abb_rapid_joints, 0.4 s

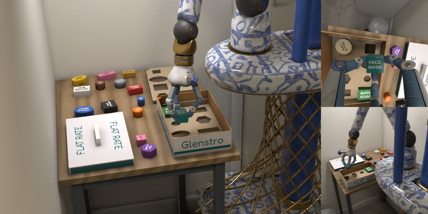R joints -27 28 12 128 6 10 54, 376 280 119, 14 25 -96, 92 -38 4, 39, tips 0 -29 146, 27 16 146, -19 12 146. Torso joints 594. Base. Camera 656 1690 959, -13 -86 -50, -98 18 -5
MoveAbsJ [-27.5,27.5,11.8,127.9,5.8,10.0,53.8], vmax, fine, tool0;
g_MoveTo 38.6;
Set_thumb [0.0,-28.5,146.0];
Set_index [26.8,15.6,146.4];
Set_middle [-19.1,11.7,145.8];
Set_torso [594.0];
Set_base [0.0,0.0,0.0];

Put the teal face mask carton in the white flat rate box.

MoveAbsJ [-31.3,28.3,10.6,130.4,9.7,4.4,59.1], vmax, fine, tool0;
g_MoveTo 24.1;
Set_thumb [0.0,-22.6,144.3];
Set_index [19.1,10.2,143.1];
Set_middle [-13.6,9.0,143.7];
Set_base [0.0,-0.1,0.0];
